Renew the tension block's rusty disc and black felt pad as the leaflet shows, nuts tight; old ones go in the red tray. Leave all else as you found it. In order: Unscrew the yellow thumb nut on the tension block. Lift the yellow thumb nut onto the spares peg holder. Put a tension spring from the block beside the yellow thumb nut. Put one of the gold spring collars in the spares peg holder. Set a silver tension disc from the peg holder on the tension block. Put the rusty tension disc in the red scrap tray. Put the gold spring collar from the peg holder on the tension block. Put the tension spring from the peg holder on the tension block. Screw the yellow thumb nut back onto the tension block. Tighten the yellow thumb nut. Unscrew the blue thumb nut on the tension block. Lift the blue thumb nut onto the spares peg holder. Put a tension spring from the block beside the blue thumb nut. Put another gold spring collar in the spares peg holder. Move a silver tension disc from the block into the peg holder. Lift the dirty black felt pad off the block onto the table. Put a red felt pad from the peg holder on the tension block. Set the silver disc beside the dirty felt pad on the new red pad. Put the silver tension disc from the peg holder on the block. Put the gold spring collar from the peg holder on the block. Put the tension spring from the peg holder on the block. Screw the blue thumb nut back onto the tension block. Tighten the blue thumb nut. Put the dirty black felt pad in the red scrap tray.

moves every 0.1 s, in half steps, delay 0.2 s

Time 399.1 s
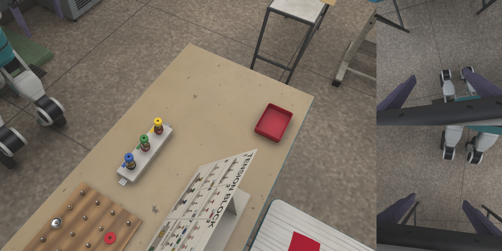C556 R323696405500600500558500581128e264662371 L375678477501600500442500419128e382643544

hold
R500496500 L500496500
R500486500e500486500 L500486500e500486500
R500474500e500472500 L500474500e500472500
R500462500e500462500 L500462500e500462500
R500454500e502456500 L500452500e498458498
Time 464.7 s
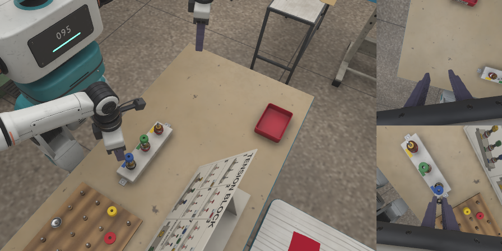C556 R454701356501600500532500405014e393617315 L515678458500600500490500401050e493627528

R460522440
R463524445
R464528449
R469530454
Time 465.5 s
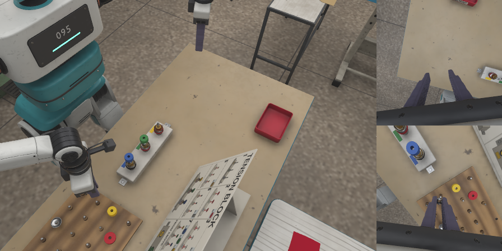C556 R438711332500600500532500405014e370625307 L514678458500600500490500401050e493627528

R500528498
R502522500
R500516500e506498501
R500510500
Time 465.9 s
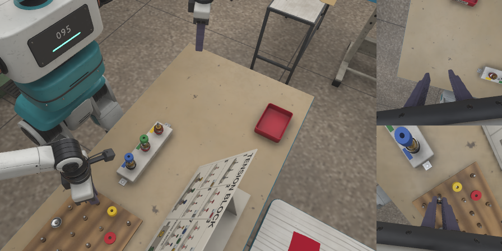C556 R437719331500600500532500405014e370629306 L515678458500600500490500401050e493627528

hold
hold
hold
R502502500
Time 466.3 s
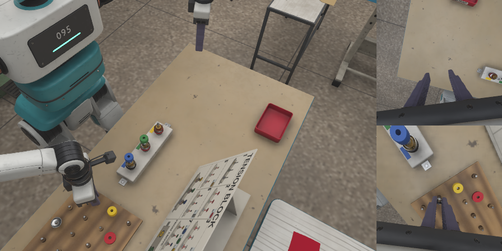C556 R437722331500600500532500405014e371628306 L515678458501600500490500401050e494627528

R502504500
R502504500
R502506500
R502506500
R500508500
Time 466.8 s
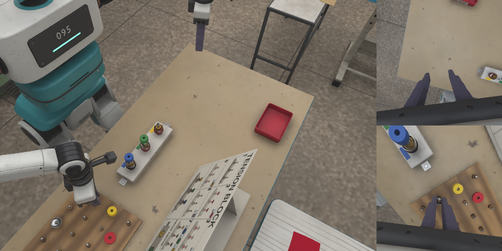C556 R438722331500600500532500405014e371629306 L515678458501600500490500401050e494627528

R500508502
R500508502
R500508500
hold
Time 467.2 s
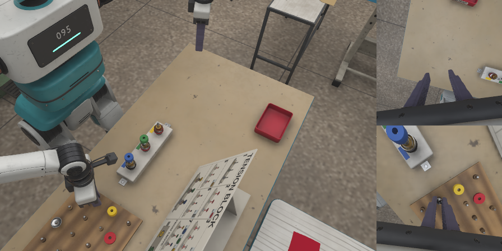C556 R438724331500600500532500405014e372629306 L514678458501600500490500401050e494627528

hold
hold
R500500500500500500514
R500500500500500500513
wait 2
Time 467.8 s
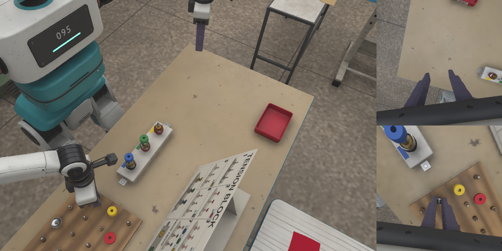C556 R438725331500600500532500405014e372630306 L515678458500600500490500401050e494627528

R500496500
R500490500
R500480500
R500470500
